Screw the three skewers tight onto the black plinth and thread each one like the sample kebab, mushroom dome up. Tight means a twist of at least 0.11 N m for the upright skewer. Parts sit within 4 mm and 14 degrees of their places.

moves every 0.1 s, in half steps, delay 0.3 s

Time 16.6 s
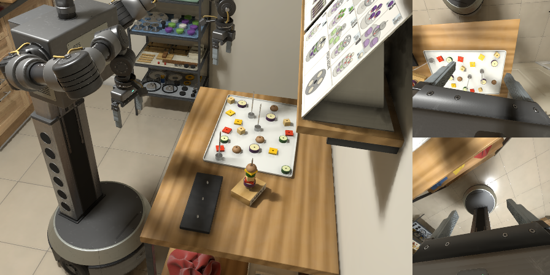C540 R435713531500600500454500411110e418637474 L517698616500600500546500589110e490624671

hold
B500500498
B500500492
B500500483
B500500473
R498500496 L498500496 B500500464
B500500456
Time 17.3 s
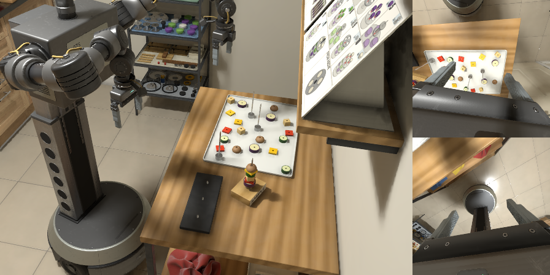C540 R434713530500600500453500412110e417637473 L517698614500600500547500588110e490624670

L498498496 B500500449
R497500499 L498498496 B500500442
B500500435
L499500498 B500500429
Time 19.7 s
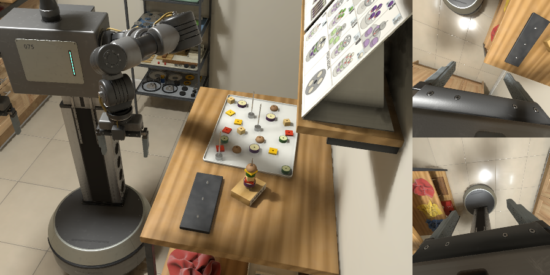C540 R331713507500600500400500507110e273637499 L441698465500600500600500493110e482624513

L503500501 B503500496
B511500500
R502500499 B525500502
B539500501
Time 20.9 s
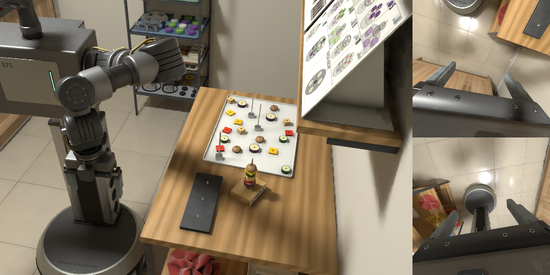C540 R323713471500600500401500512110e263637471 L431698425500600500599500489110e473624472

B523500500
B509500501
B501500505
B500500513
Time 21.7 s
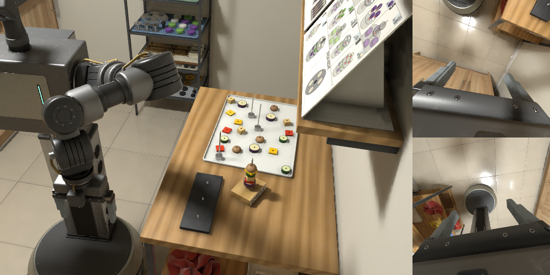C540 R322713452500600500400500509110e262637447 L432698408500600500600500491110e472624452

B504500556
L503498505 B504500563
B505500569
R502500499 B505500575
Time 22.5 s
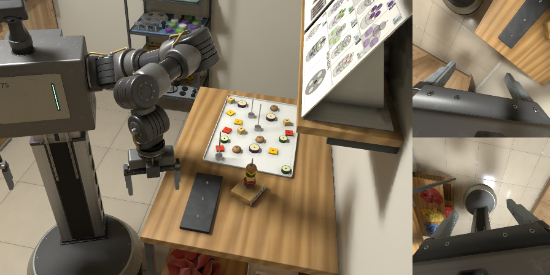C540 R353713441500600500403500477110e295637419 L471698434500600500597500523110e494624487

B506501587
B507501587
B507501587
B506501584
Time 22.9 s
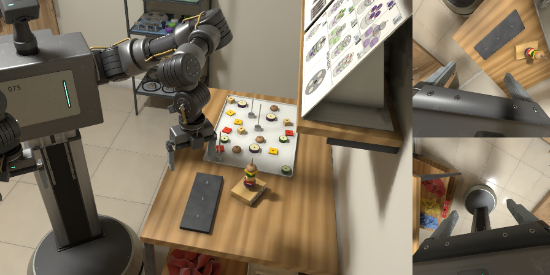C540 R378713441500600500411500454110e326637405 L494698463500600500589500546110e503624518

B505501582
B505501579
B505500572
B505500567
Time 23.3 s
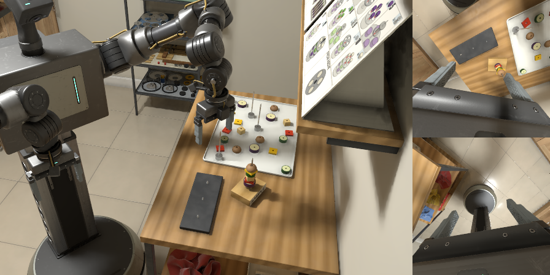C540 R402714446500600500425500434110e360637399 L509698495500600500575500566110e504624552

B505500562
R499500498 B504500554
L499500498 B503500547
B503500538
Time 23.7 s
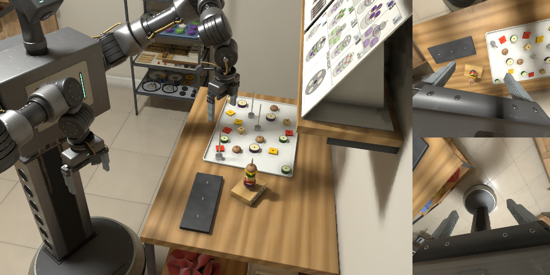C540 R420713455500600500440500420110e390637400 L515698525500600500560500580110e499624580

L497498497 B502500531
L498498496 B501500521
R498500496 B501500512
R497500497 L500498496
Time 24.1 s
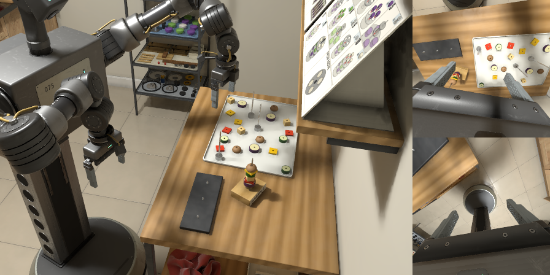C540 R431713462500600500450500413110e409637405 L516698543500600500550500587110e492624598

hold
L499500498
hold
hold
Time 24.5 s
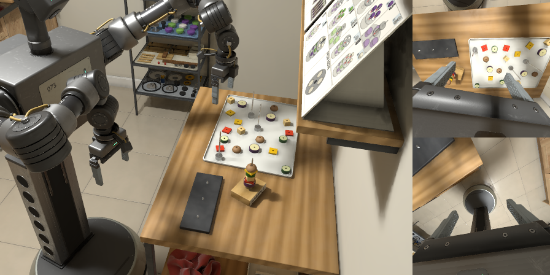C540 R433713464500600500453500412110e415637406 L516698547500600500547500588110e490624602

hold
hold
hold
R493500481500506500500e481488487 L500500500500500500460
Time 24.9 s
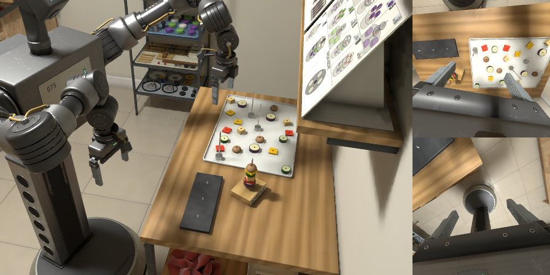C540 R433713464500600500453500412110e415637406 L516698547500600500547500588110e490624602

R486500460500514500500e460478470 L500500500500500500460
R475500432500524500500e430460453 L498500501500500500460
R468500413500532500500e408450448 L497502497500502500460
R465498401500536500500e394446448 L496520491500512500460e502500495
R466498403500536500500e395456454 L497542484500524500460e507506486
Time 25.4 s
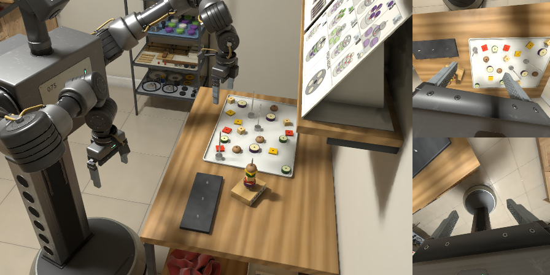C540 R432713460500600500449500414110e411635404 L516698547500600500547500588096e490624602

R466498403500536500500e400480452 L498570477500538500471e519524480
R468500402500536500500e402492455 L499592470500550500500
R468500402500534500500e404498459 L497600466500554500500
R469500404500534500500e411506464 L497598466500552500500
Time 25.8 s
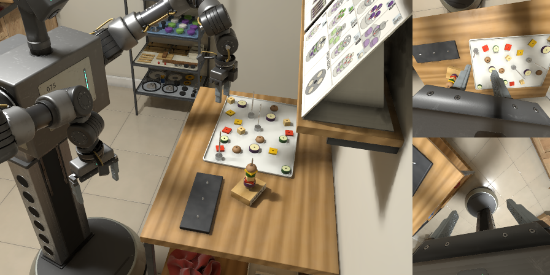C540 R425713442500600500431500427110e392626394 L515702546500600500553500584039e490624601

R473500422500528500500 L496574478499536498500
R480500443498522501500 L497548488499520498500
R488498470498512501500 L499524498
hold
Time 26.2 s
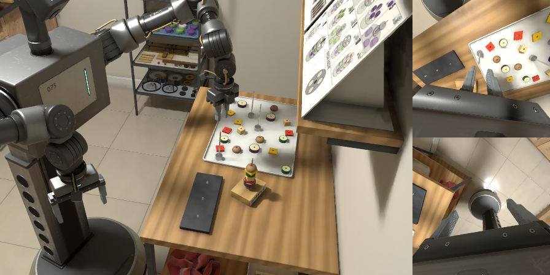C540 R419713423500600501416501446110e373626385 L515721540499600501579500561024e496633595

R500498500
hold
hold
hold
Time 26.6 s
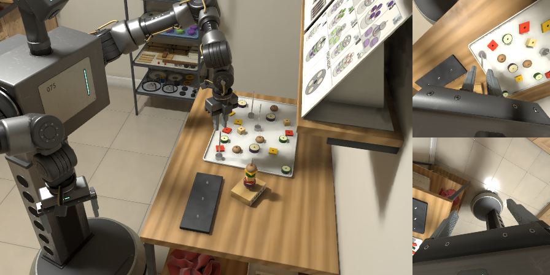C540 R416713416500600500411500455110e367628382 L515727538500600500584500554024e498637593

L500524500
R501500502 L503552501
L502586504
L503598501
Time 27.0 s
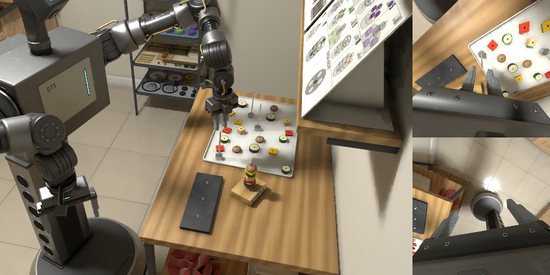C540 R416713415500600500411500455110e367628382 L515727538500600500584500554024e498637593

L500588500e515552491
L500560500e509532491
L498530501
hold
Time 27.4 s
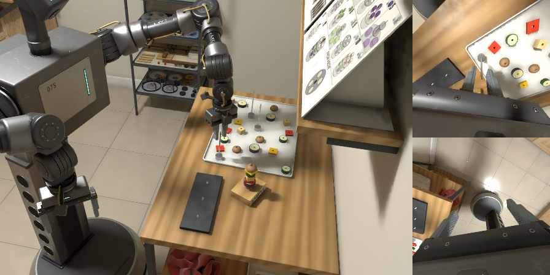C540 R416713416500600500411500455110e367628383 L515741538500600501584500554024e501646592

hold
L500498500500500500476
hold
hold
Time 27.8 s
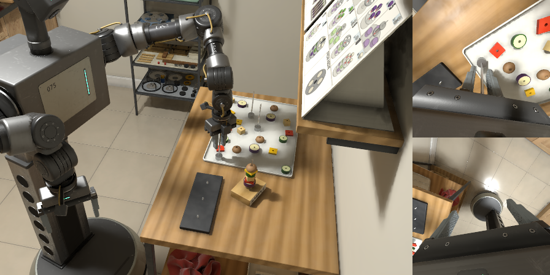C540 R416713416500600500411500455110e367628383 L515750538500600500584500554024e502650590

hold
hold
hold
L500496500
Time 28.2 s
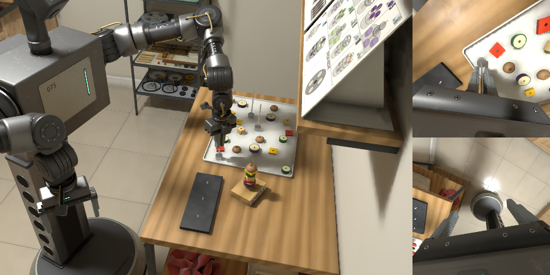C540 R416713416500600500411500455110e367628383 L515750538500600500584500554005e502650590

L501476497
L498454490500498500500
L492444464500492500500
L486452436500484500500
L480468405500476500500e499482421
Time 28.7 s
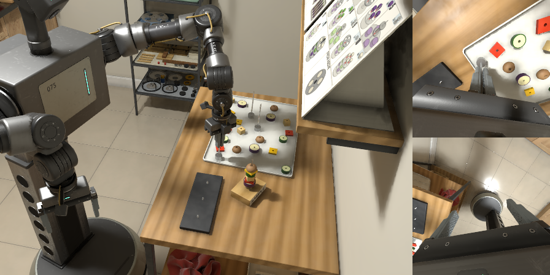C540 R416713416500600500411500455110e367628383 L515748538500600500584500554004e502650590

L476484387500470500500e498492400
L475492379500470500500e494498392
L475492379500470500500e489504391
L474492382498470501500e483506393
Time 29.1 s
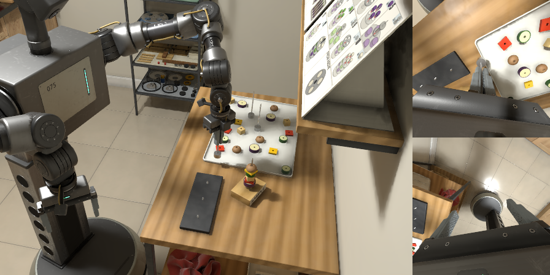C540 R416713416500600500411500455110e367628383 L513739528500600500578500562004e501645582

L474492382498468501500
L474492382499470498500
L476492381499470498500
L475492384500470500500
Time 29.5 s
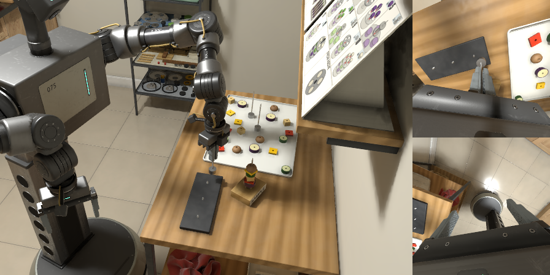C540 R416713416500600500411500455110e367628383 L508737504500600501564500577004e499645560

L476492387500470500500
L477492398499474498500
L481494416499478498500e443508416
L488496442499484498500
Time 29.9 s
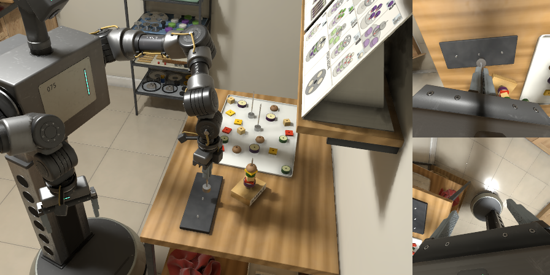C540 R416713416500600500411500455110e367628383 L503736481499600500546500589004e492648538

L493496461497490499500
L496498482
hold
L500500500500500500500
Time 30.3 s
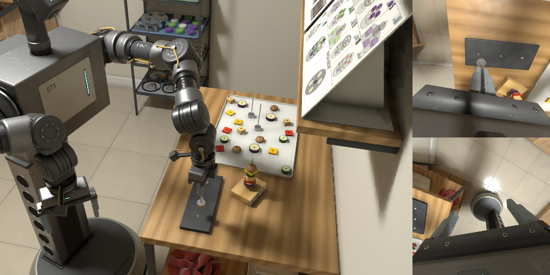C540 R416714415500600500411500455110e367628383 L499735464500600500532500595004e481650521

hold
hold
L501502502
L501506502
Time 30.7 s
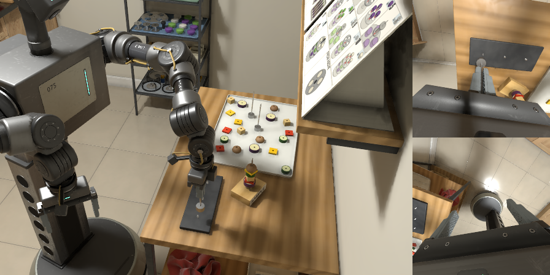C540 R416713416500600500411500455110e367628383 L498735461500600499530501595004e479651519

L501508502
hold
L500502500
hold
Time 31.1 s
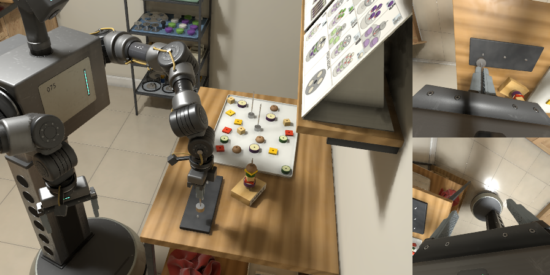C540 R416713416500600500411500455110e367628383 L498735461500600500530500595004e479651519

hold
L494514505
L487530510
L487540510
L494536505
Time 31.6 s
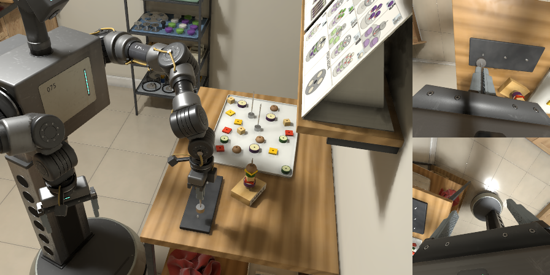C540 R416713416500600500411500455110e367628383 L498736461500600500530500595004e479652519

L499530503
L498524501
L500518500
L500514500
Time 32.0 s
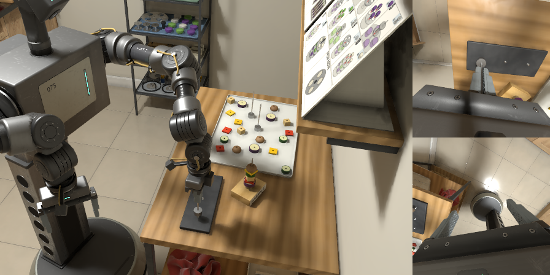C540 R416713416500600500411500455110e367628383 L496742463500600500530500595004e482656520

L500508500
L498504501
hold
hold
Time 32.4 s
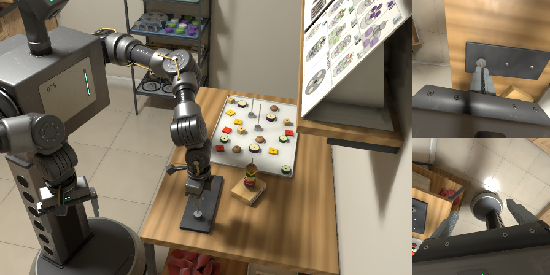C540 R416713416500600500411500455110e367628383 L497746463500600500530500595004e482658520

hold
L498506501500548500500
L497506499500598500500e490476493
L497506499500628500500
L497506499500632500500
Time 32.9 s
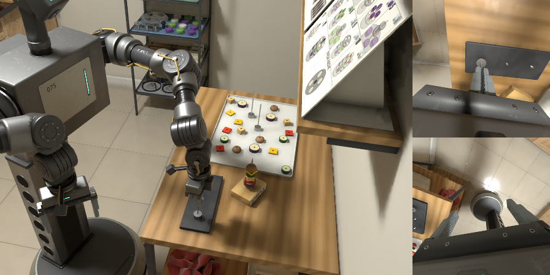C540 R416713416500600500411500455110e367628383 L497746463500600500531500595004e482658520

L497506499500630500500e496494495
L497506499500632500500e499500498
L497506499500632500500e499502498
L497506499500634500500e499502498
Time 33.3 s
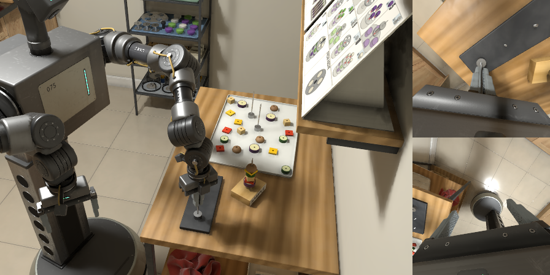C540 R416713416500600500411500455110e367628383 L497746463500600500591500541004e480653519

L497506499500634500500e499504498
L497506499500632500500e499502498
L497506499500632500500e500502500
L497506499500632500500e499502498
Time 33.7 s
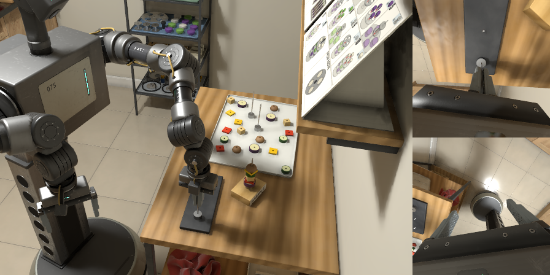C540 R416713416500600500411500455110e367628383 L497746463500600500590500456004e480653519

L497506499500634500500e499502498
L497506499500632500500e499502498
L496506500500632500500e503506501
L496506500500630500500e503506501
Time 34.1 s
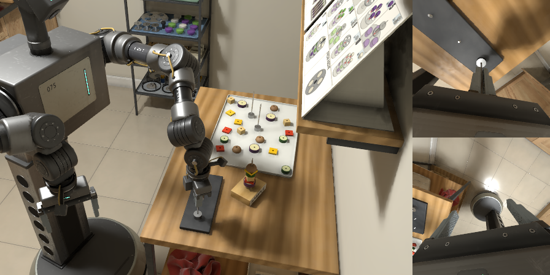C540 R416713416500600500411500455110e367628383 L497746463500600500523500403004e480653519

L496506500500630500500e500500500
L496506500500630500500e500500500
L496506500500634500500e499502498
L496506502500632500500e503504501
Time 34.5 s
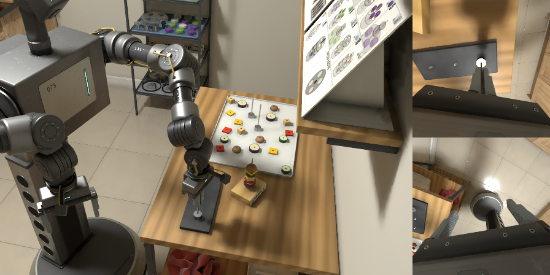C540 R416713416500600500411500455110e367628383 L497746463500600500440500420004e480653519

L498506501500632500500e503506501
L498506501500632500500e500500500
L498506501500632500500e500502500
L498506501500632500500e500502500
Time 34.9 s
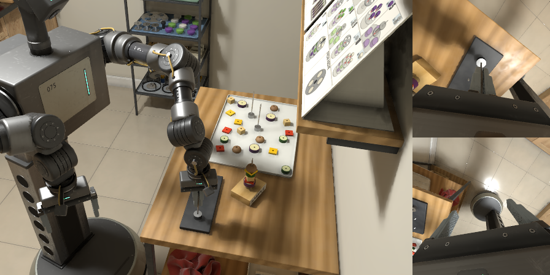C540 R416713416500600500411500455110e367628383 L497747463500600500400500497004e480652519

L498504501500630500500e502506499
L498504501500632500500
L498504501500632500500
L497504499500622500500
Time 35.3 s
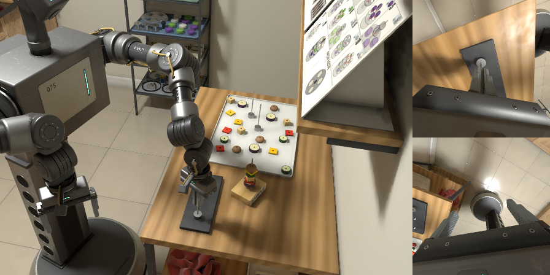C540 R416713416500600500411500455110e367628383 L497747463500600500434500575004e480652519

L498504501500582500500
L498504501500538500500
hold
hold
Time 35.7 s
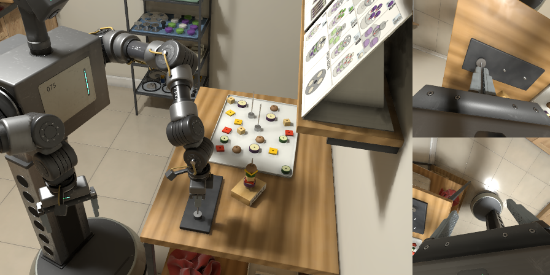C540 R416713416500600500411500455110e367628383 L497747463500600500512500599004e478649518

L498504501500500500515
L498504501500500500509
hold
hold
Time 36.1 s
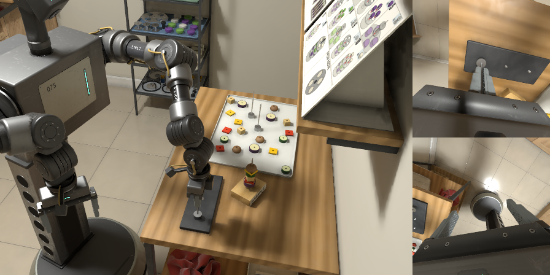C540 R416713416500600500411500455110e367628383 L497747463500600500520500598004e477648518

L500500500500492500500
L500498500500450500500
L500498500500406500500
L500498500500378500500
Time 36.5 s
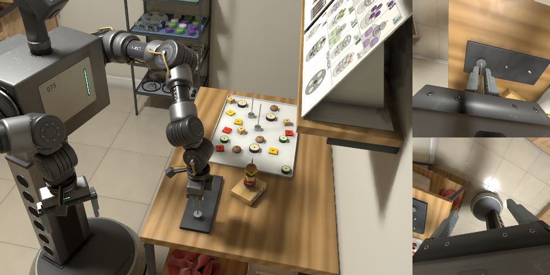C540 R416713416500600500411500455110e367628383 L496747463500600500520500598013e478648518

L500500500500372500500
L500500500500370500500
L500500500500370500500
L500500500500370500500
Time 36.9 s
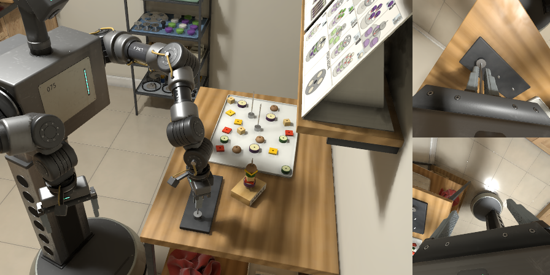C540 R416713416500600500411500455110e367628383 L496747463500600500459500591013e479651519

L500500500500372500500
L500500500500372500500e502516499
L498502501500374500500e499504498
L500500500500374500500e501496502
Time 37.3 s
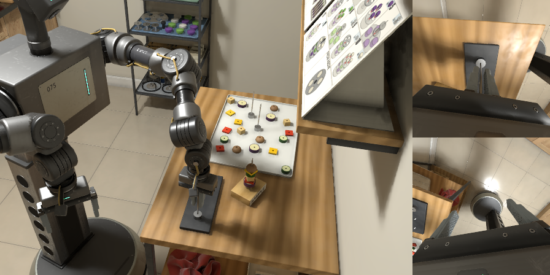C540 R416713416500600500411500455110e367628383 L496747463500600500403500526013e481657520

L500498500500372500500e500498500
L501498502500370500500e500498500
L500500500500370500500e500502500
L500500500500372500500e500502500
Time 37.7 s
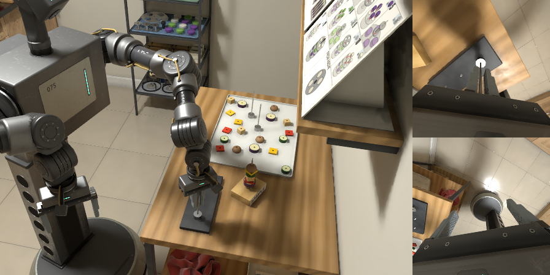C540 R416713416500600500411500455110e367628383 L496747463500600500418500443013e482659520

L500500500500372500500e500502500
L500500500500372500500e500498500
L498500501500372500500e500500500
L498500501500372500500e500502500
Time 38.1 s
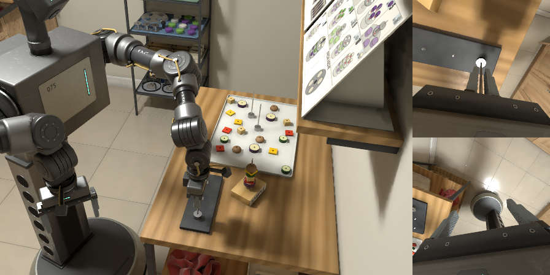C540 R416713416500600500411500455110e367628383 L496747463500600500492500400013e482660520

L498500501500370500500e500502500
L500500500500372500500e497494497
L500498500500370500500e497494497
L500500500500372500500e500502500
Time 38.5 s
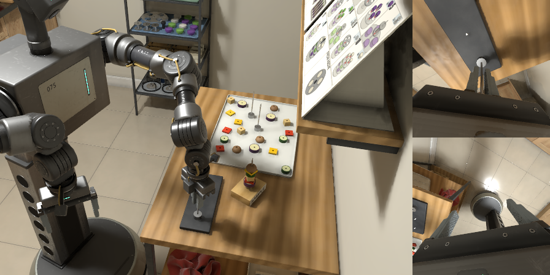C540 R416713416500600500411500455110e367628383 L496747463500600500571500429013e482660520

L501500502500372500500e503506503
L501500502500370500500e500500500
L500500500498372501500e500500500
L498500501498372501500
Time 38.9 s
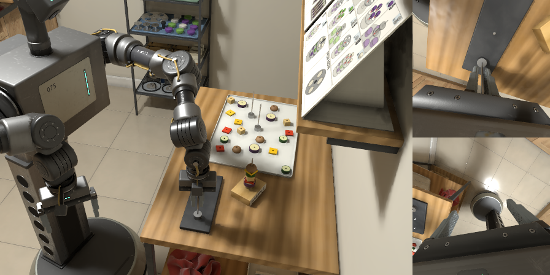C540 R416713416500600500411500455110e367628383 L496747463500600500600500509013e482659520

L500500500500378500487e506516504
L501500502501418502500
hold
L500500500500494500500
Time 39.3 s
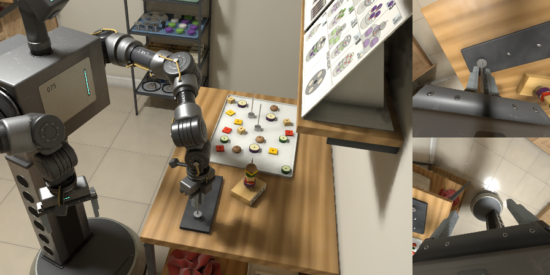C540 R416713416500600500411500455110e367628383 L496747463500600500557500582013e482660520

hold
hold
L499500498500508500500
L499500498500550500500
L499500498500594500500
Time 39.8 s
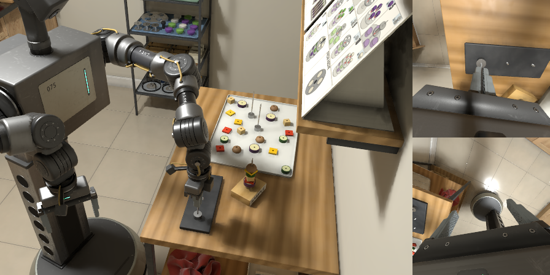C540 R416713416500600500411500455110e367628382 L496747463500600500534500594004e482662520

L499500498500624500500e496472500
L499500498500630500500
L499500498500632500500
L499500498500630500500e489468496
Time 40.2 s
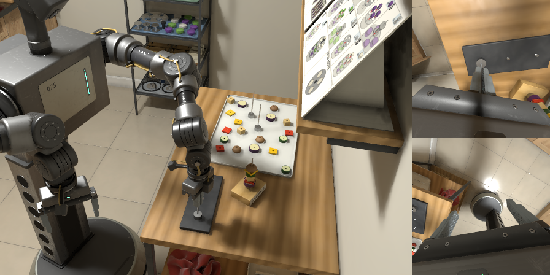C540 R416713416500600500411500455110e367628382 L496747463500600500560500580004e482660519

L499500498500630500500
L497500499500630500500e496486500
L497500499500628500500e501498502
L497498499500628500500e503504503
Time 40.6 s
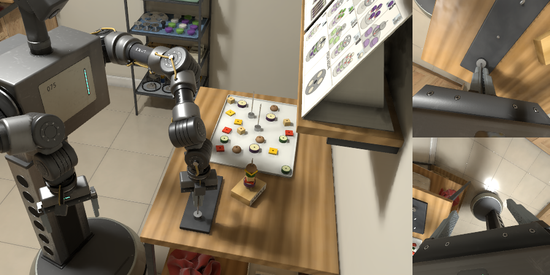C540 R416713416500600500411500455110e367628383 L497747463500600500600500504004e480655519

L497498499500630500500e499500498
L497498499500630500500e499500498
L497498499500628500500e500500500
L497498499500628500500e500500500
